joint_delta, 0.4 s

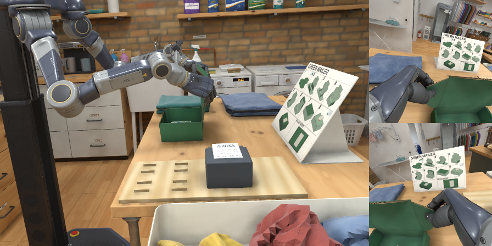R joints 44 45 -57 76 60 -49 35, 646 -156 1046, 16 72 -67, 98 -21 0, 0, tips 17 38 124, 22 51 126, 4 50 124, -13 48 122, -28 49 110. L joints 42 42 -50 77 57 -51 32, 645 162 1046, 17 -72 -67, -97 -22 -1, 0, tips 16 -40 124, 22 -53 125, 5 -51 125, -13 -49 122, -27 -49 110. Torso joints 695. Base. Camera 613 -1313 1283, -4 96 -28, 100 3 -5

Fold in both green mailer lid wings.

R498413490627190486801500t499525489i498484493m500496498r502495497l500501500 L493413488628204494790500t501474488i498513494m500508496r501505497l500500500 B500500500
